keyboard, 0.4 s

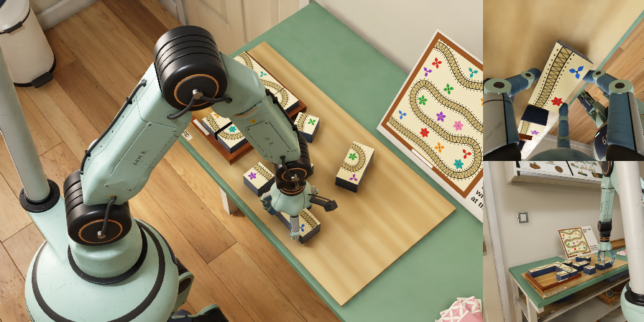R 27 1298 652, 0 100 0, -80 0 -60, 74, tips 0 -49 146, 36 21 147, -39 23 146. Base. Camera 1345, -6 85 53, 100 7 0

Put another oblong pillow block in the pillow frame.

> x43 thumb 0 18 -3 index -19 -12 -6 middle 19 -12 -4
